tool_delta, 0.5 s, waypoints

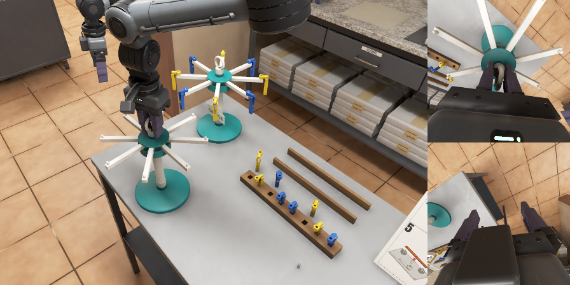R -371 570 961, -9 100 -3, -39 0 92, 94. L -156 549 640, 0 100 0, -90 0 45, 25. Base. Camera 1594, 0 68 73, 100 0 0

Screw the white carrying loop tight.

R500500500 L500500500500500586475 B500500500
